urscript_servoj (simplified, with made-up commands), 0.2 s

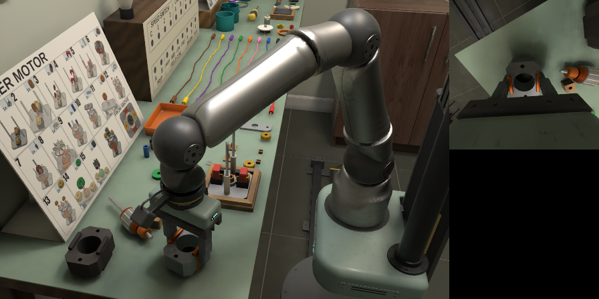R joints -52 20 -3 88 1 73 -21, 375 395 28, 0 -1 -100, 94 -34 0, 58. Torso joints 249. Camera 210 873 597, 17 -80 -58, -98 -20 0
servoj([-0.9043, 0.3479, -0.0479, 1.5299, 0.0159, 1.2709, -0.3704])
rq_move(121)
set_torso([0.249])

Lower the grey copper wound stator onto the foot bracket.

servoj([-0.8965, 0.3168, -0.0433, 1.4714, 0.0135, 1.3528, -0.3768])
rq_move(145)
